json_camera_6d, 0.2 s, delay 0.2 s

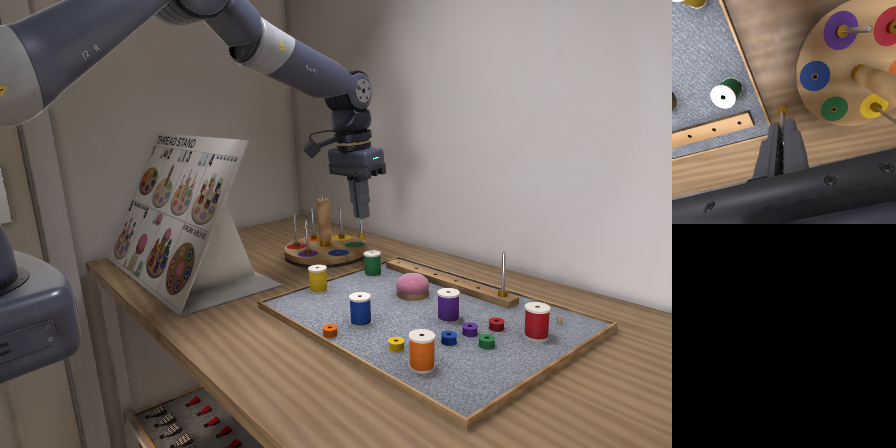R 49 -25 984, 12 95 29, -62 -16 77, 4. Base. Camera 333, -5 -97 -25
{"arm": {"position": [0.049, -0.025, 0.984], "rotation": [-0.775, 0.277, -0.568, -0.620, -0.158, 0.769], "gripper": 0.004}, "base": [0.000, 0.000, 0.000]}

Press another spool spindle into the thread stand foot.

{"arm": {"position": [0.005, -0.019, 1.015], "rotation": [-0.762, 0.281, -0.583, -0.636, -0.161, 0.755], "gripper": 0.000}, "base": [0.000, 0.000, 0.000]}
